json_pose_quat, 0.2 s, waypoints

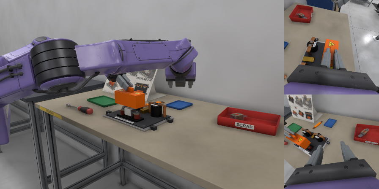R 695 -270 206, 50 65 -57, 80 -60 0, 58. L 601 -17 160, 25 -77 -59, -95 -30 0, 13. Base. Camera 189 -936 381, 45 86 -25, 88 -47 -2
{"right": {"position": [0.695, -0.270, 0.206], "rotation": [0.205, -0.794, -0.395, -0.415], "gripper": 0.058}, "left": {"position": [0.601, -0.017, 0.160], "rotation": [0.269, 0.719, -0.525, 0.367], "gripper": 0.013}, "base": [0.000, 0.000, 0.000]}

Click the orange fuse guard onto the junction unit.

{"left": {"position": [0.601, -0.017, 0.148], "gripper": 0.000}}
